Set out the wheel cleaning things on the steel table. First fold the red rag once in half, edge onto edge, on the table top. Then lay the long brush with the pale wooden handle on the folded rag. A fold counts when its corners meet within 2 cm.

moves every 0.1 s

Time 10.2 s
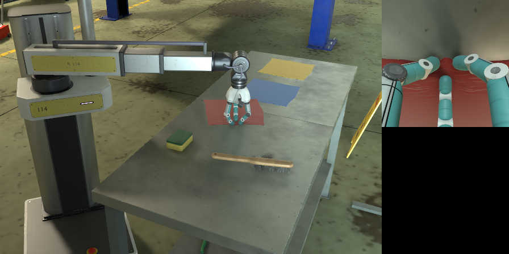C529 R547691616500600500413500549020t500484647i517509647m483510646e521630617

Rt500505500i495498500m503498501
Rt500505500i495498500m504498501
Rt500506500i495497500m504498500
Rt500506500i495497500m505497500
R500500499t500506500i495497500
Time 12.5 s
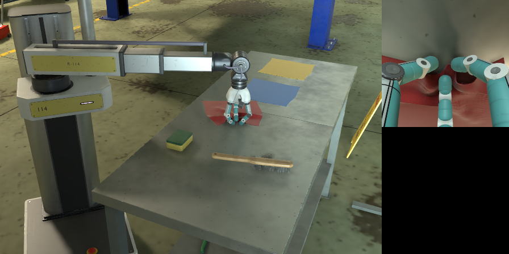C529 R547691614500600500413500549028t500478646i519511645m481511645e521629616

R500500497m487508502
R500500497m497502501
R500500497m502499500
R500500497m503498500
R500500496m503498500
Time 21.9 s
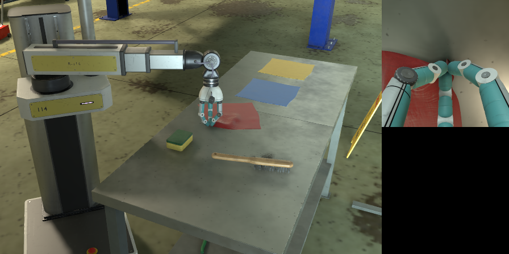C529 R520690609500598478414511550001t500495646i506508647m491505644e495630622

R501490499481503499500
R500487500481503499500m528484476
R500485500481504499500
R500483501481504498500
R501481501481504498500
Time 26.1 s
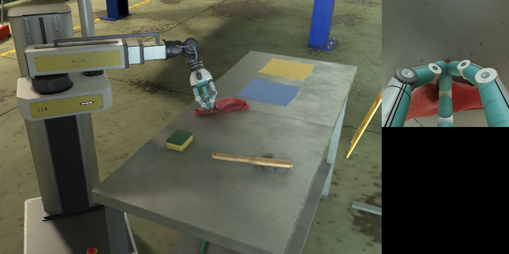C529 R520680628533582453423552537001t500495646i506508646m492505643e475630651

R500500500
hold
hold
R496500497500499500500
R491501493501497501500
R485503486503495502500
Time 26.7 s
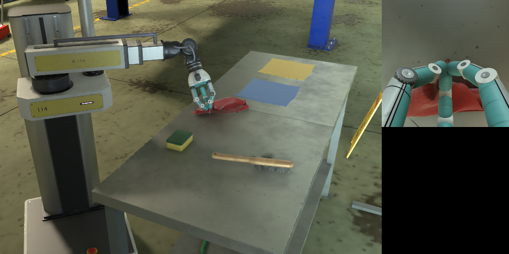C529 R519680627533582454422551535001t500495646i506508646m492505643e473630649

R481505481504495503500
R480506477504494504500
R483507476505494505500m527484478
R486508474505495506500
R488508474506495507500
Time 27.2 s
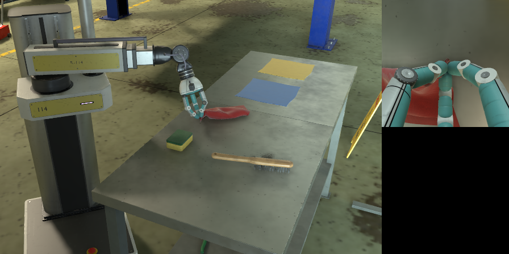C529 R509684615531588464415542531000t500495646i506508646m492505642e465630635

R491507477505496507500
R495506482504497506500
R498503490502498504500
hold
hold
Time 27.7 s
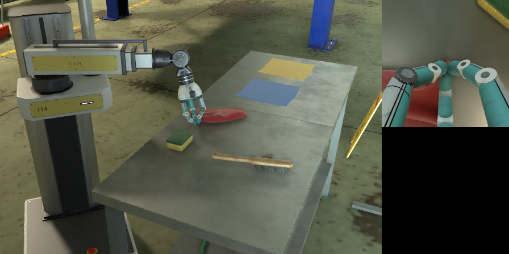C529 R507687608525593471410533529000t500495646i506508646m492504642e466630625

hold
R500500500
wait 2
R504500494500501500500
R509500488
R515500481501502500500
R518501476502502500500
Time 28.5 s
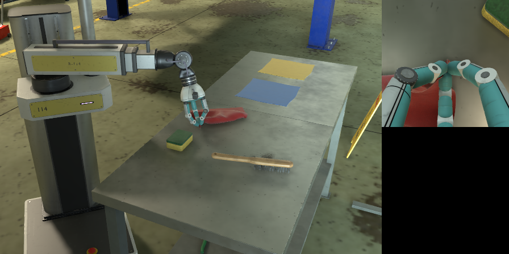C529 R510687603524593471411533530000t500495646i506508646m492504642e470630622

R522501475502502500500
R523500476501503500500
R525500478501503500500
R526501479502503500500
R528501481502503500500
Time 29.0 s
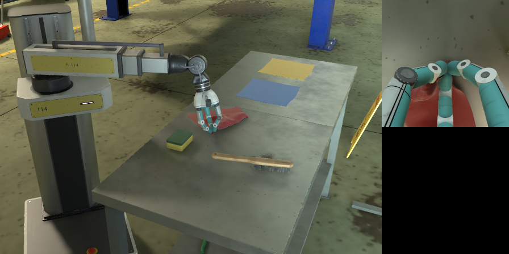C529 R523687591523594473412531536000t500495646i506507646m492504642e484630610

R528501484502503500500
R524501488
R517501492501501501500t500527480i469478469
R509500496t500518487i477483479m520489486
Rt500500496i495493493m504498498
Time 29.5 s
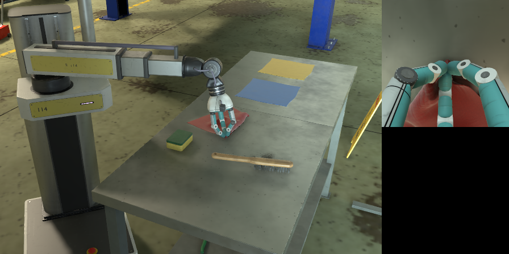C529 R533688585521595475413529539000t500494646i506507646m492504642e496630604

Rt500487501i509502500m492505504
Rt500487501i512504501m491507505
Rt500488501i514507503m490507504
Rt500495501i506503502m495503502
Rt500499500m499501500
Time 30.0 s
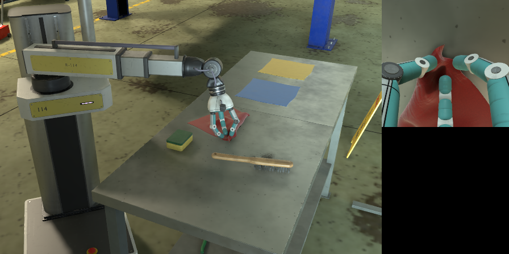C529 R533688585521595475413530539025t500479647i518510647m482510647e496630604

Rt500499500i502501500m498501500
R500500497t500495500i504503500m495503500
R500500493i505503500
R501500490t500496500
R501500491
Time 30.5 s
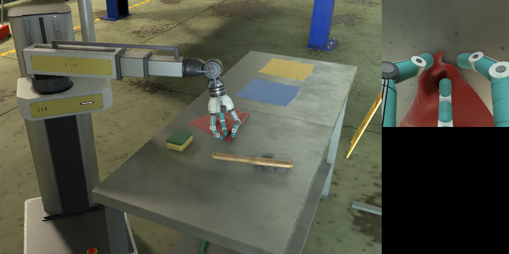C529 R534688582521595475413529539036t500474647i522513647m478513647e496630602

R500500494
hold
hold
hold
R500497500
R500491500e500491500
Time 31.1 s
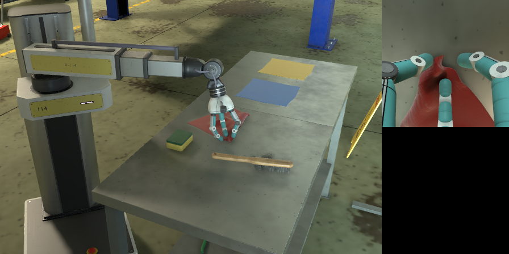C529 R534687581521595475413530539036t500474647i523513647m477513647e496629601

R500482500e499484500
R500476500e499478500
R500475500e499477500
R500478500e500478500
R500485500e500485499
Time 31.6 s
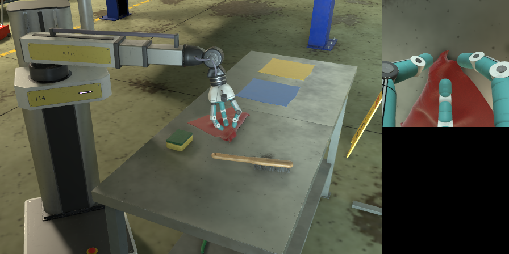C529 R534676581521595475413530539036t500474647i523513647m477513647e496618601

hold
hold
hold
hold
R498500502501504499500
R496501504503509498500t500496500i504502500m496502500
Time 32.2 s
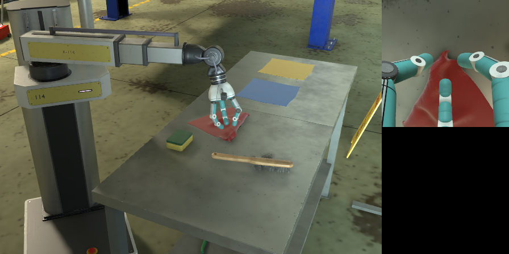C529 R533675581521595475414530541036t500474647i523513647m477513647e496617601

R494501507505513498500t500494500i506503500m494503500
R493502509505516498500m495503500
R492502510505518497500t500497500
R491501509506519497500
R491501509506519498500
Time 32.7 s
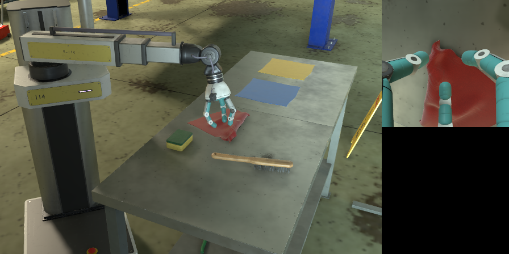C529 R530676586519596478432529567049t500468647i529516647m472516647e493617604

R492502510506519498500
R493502510505519498500
R492501509505518498500
R492501510505518498500
R492501510505519499500
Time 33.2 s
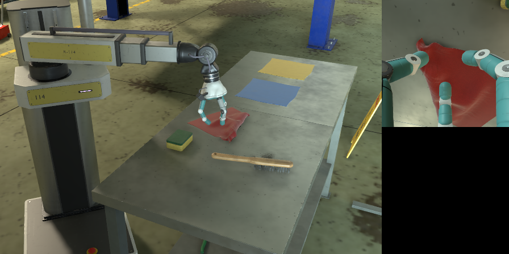C529 R525677591516597482460523589049t500467647i529516647m472516647e491617606

R492501510505519499500
R492501509505519499500
R491501509505519499500
R492501509505519499500
R492500510505519499500
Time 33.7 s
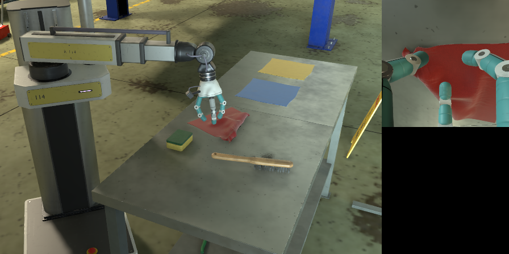C529 R521678596512598485494515599049t500467647i529516647m472516647e488617609

R492500510504519499500
R492501510504519499500
R492501509504519499500
R492501509504519500500
R492501510504519500500
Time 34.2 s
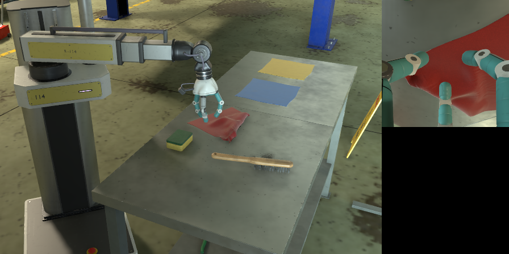C529 R517678602509599489529508595049t500467647i529516647m472516647e486617611

R492501510504519500500
R492500509504519500500
R492500509503519500500
R492500510503519500500
R492501510503519501500
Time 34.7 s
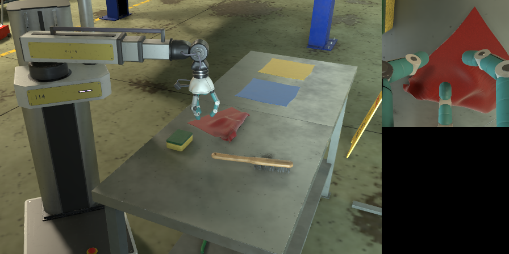C529 R512678607506600492560502580049t500467647i529516647m472516647e483617614

R492500509504519501500
R492500509503519501500
R491500509503519501500
R492500510503519501500
R492500510503519501500
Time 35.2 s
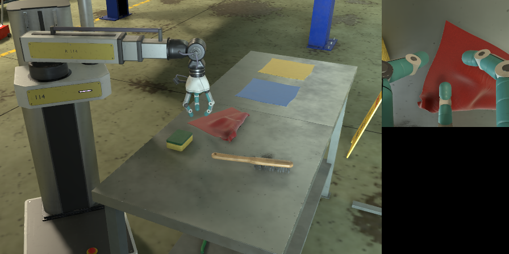C529 R508679612503600497584499554049t500467647i529516647m472516647e481617616

R492500510502520501500
R492500509502520501500
R492500509502519502500
R492500509503518502500
R494500508502515501500
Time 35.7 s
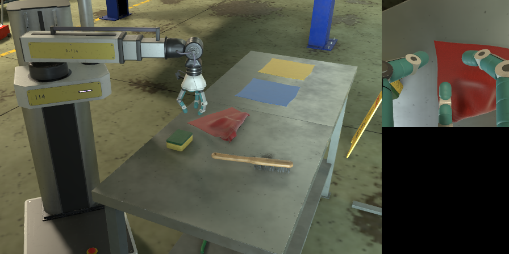C529 R504679617500600500598500521049t500467647i529516647m472516647e478617619

R495500505501511501500
R497500503501506501500
hold
R500500500500500500500
hold
hold
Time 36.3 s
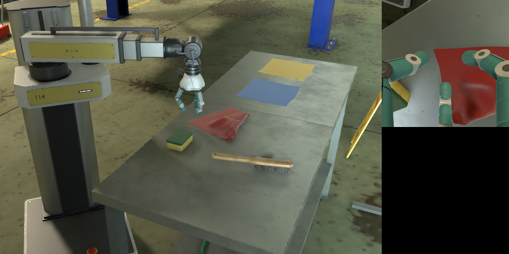C529 R502679619499600501599501510049t500467647i529516647m472516647e478617619

R500505499e500505500
R500513499e500513500
R500521500e500520500
R500523500e500523500
R500519500e500519500
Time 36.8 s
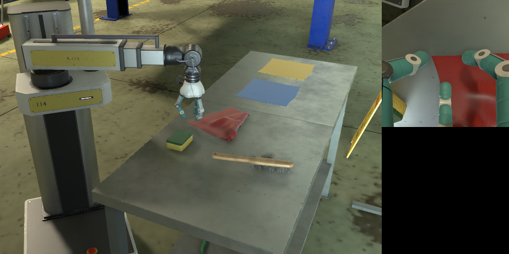C529 R502686619499600501599501511049t500467647i529516647m472516647e478624619

R500510500e500511500
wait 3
R500500500
hold
R501500501
R503500502
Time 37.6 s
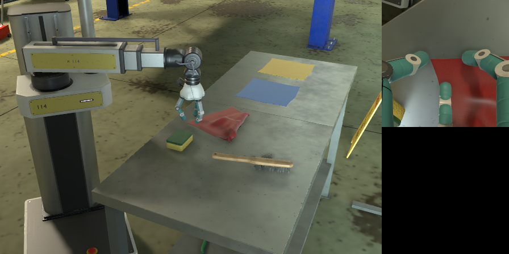C529 R502688619499600501599501511049t500467647i529516647m472516647e478627619

R503500501
R502500500
hold
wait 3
R500501500
R500502500
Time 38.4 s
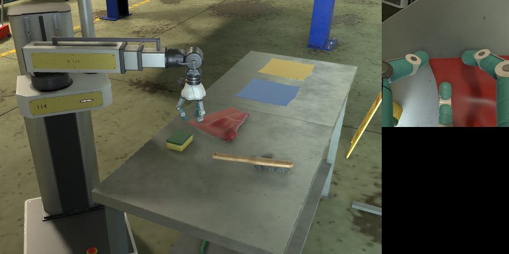C529 R503689619499600501599501511049t500467647i529516647m472516647e479627620

R500503500
R500503500
R500504500
R500504500
R500505500
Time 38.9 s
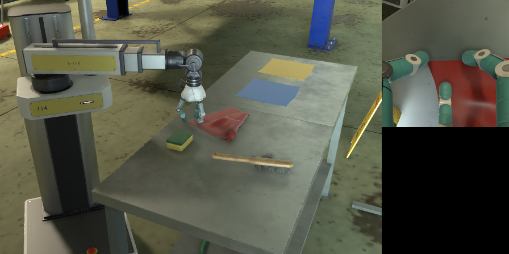C529 R503691619499600501599501511049t500467647i529516647m472516647e479629620

R499505500
R500499500e500499500
hold
Rm497501502
hold
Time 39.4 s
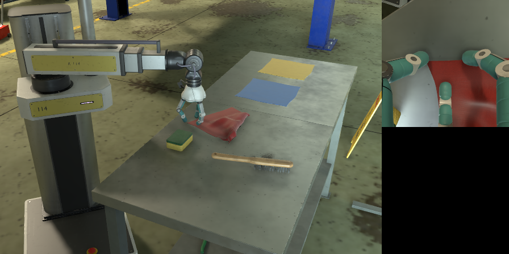C529 R503691619499600501599501511049t500468647i529516647m472516647e479629620

R500500500
hold
hold
R500501500
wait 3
Rt500503500i496498500m501499501
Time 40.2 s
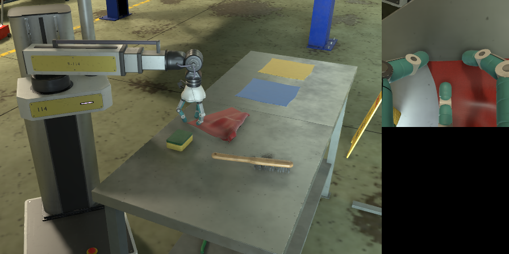C529 R503691619499600501599501511049t500467647i529516647m472516646e479629620

Rt500505500i495497500m503498501
Rt500505500i495497500
Rt500505500i495497500m503498501
Rt500505500i495497500m503498501
Rt500505500i495497500m503498501
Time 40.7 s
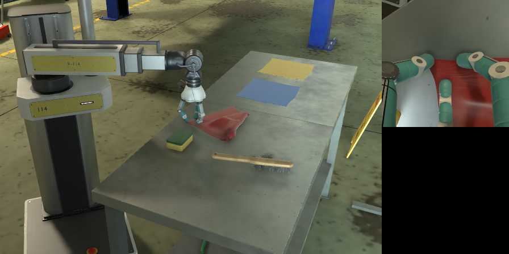C529 R503691619499600501599501511034t500476647i521512647m477513646e479630620

Rt500505500i495497499m503498500
Rt500505500i495497499m503498500
Rt500505500i495497500m503498501
Rt500505500i496498500m503498501
Rt500505500i496498500m503498501
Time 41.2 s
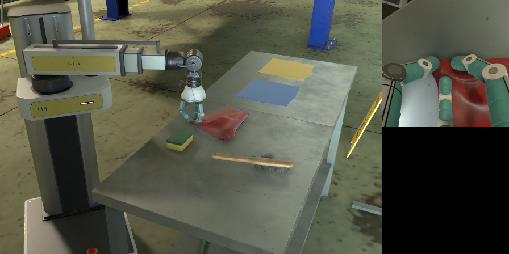C529 R503691619499600501599501511021t500482647i515509647m482510646e479630620

Rt500505500i495498500m504498501
Rt500505500i495498500
Rt500505500i495497500m504498501
Rt500506500i495497500m504498501
Rt500506500i495497500m504498501
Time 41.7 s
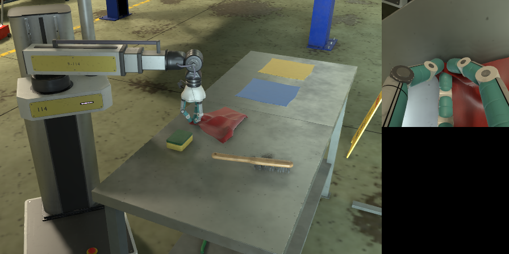C529 R503691619499600501599501511008t500489647i509506647m488507646e479629620

Rt500506499i495497499m504497500
Rt500507499i494496499m500499500
Ri493496499m499500500
Rt500502499
Rt500503498i496497498m502499499
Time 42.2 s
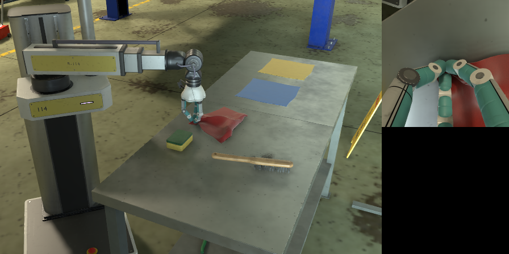C529 R503691620499600502599501511002t500493647i505504648m488506647e479629620

Rt500513493i485491490m515492492
Rt500523485i473484477m527485481
Rt500531478i465480465m535480470
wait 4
Rt500529478
hold
hold
R502500498497499498500
R503500497494498496500
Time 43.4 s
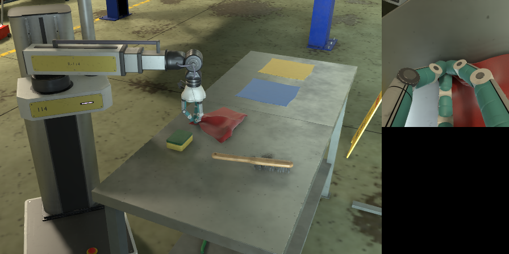C529 R504691619501600499599499511000t500495647i505504647m489507646e478630620

R505499496490497493500
R507497494488497491500
R507495494486496491500
R507493494486496491500
R508491494486496491500
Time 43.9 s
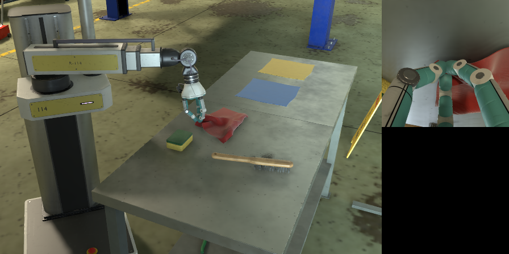C529 R508688615517596477597488519000t500495647i505503647m489507646e473630628

R507489493486497491500
R507487494485497491500
R507485494485497492500
R508483494485496492500
R507482494486496492500
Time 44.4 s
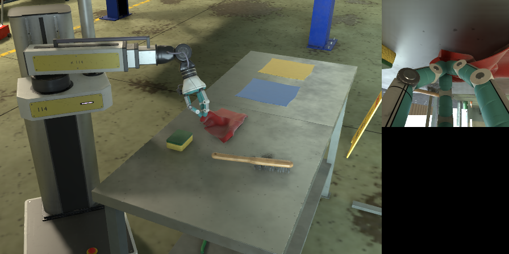C529 R512681612531584456594481529000t500496647i505504647m490506646e468630636

R505484495488498494500
R504488496491499495500
R503493498
hold
hold
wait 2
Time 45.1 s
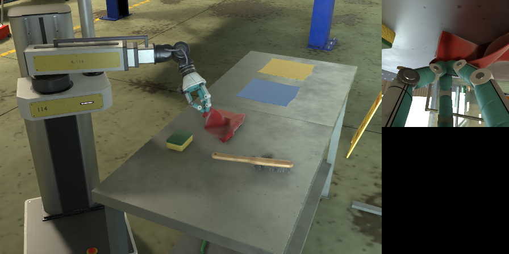C529 R514676610538575446591478534000t500495647i505503647m490506646e466630639

R508500500498498503500
R518499500495496506500
R530499501493495510500
R538498501491494512500
R543498500491493513500
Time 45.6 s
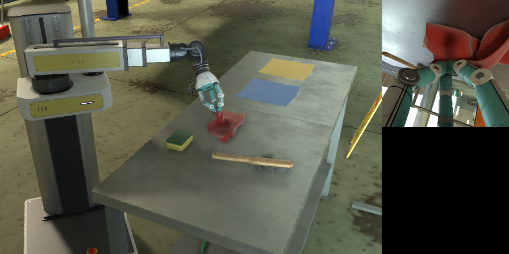C529 R528675610531574441590496543000t500495647i505503647m490506646e481630642

R545497499491493514500
R546497497491492514500
R548497496492491513500
R549497494493491512500
R551497494494491511500
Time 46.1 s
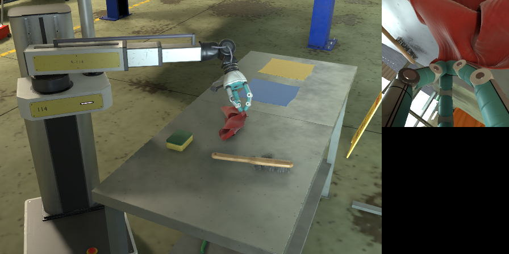C529 R553674607523572434580524555000t500496647i505503647m491506646e511630645

R551497494494491510500
R551497493495491510500
R550498492495491509500
R550498489496491509500m532480471
R547498484496491509500
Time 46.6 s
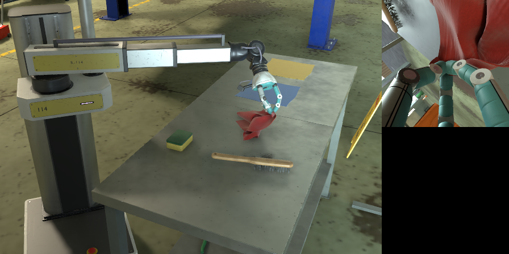C529 R580673603521570432564543563000t500496647i505504647m491507646e539630643

R544498477496491509500
R534502467498491509500
R524506458501491509500
R517511454506492509500
R514516454510493509500
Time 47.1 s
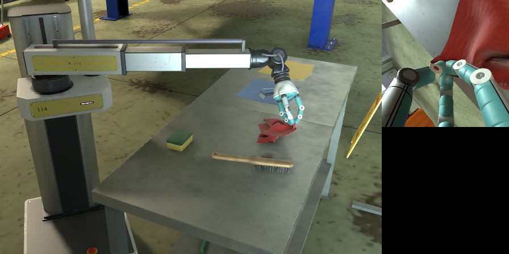C529 R595676583518576437545550574000t500496647i505504647m491507646e557630625

R512519454513495509500
R510518456515496508500
R507514464513497506500
R504510473509497504500
R502505486505498503500
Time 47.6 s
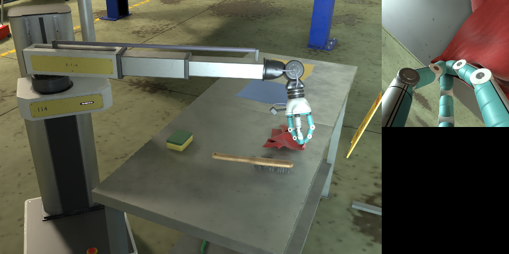C529 R599684564512589456535538586000t500496647i505504647m491507646e566630597

hold
hold
hold
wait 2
Rt500522483i472483473m527482477
Rt500503494i491494490m509492492
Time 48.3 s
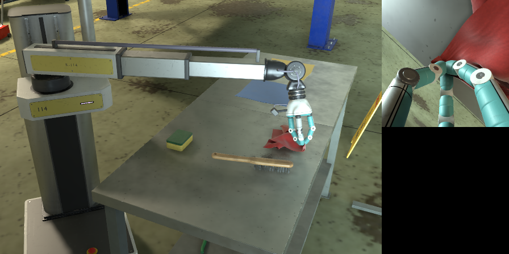C529 R599684564512589456534538586000t500495646i505503647m491507645e566629595

Rt500485500i512506499m491503500
Rt500483500i517510500m486507501
Rt500479501i519513501m485508502
Rt500489501i511507502m491505502
Rt500496501i504503501m497501501
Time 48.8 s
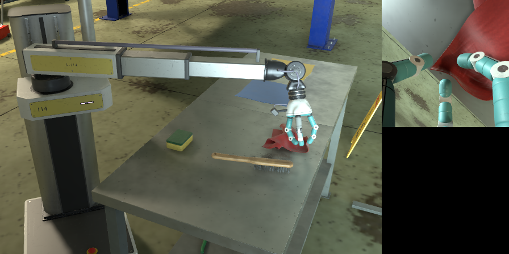C529 R599684564512589456534538586038t500473646i523513646m477513646e566629595

hold
Rt500501500i499499500
hold
hold
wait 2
R500498500
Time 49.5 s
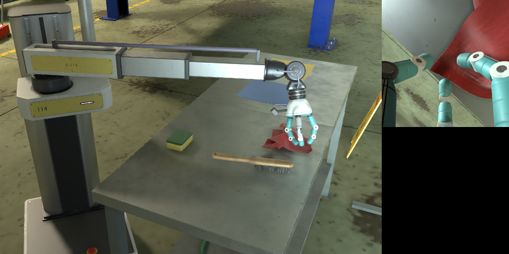C529 R599684564512589456534538586036t500474647i522513647m477513647e566629595

R500491500e500492500
R500482500e500483500
R500476500e499478501
R500476500e500477500
R500481500e499482500
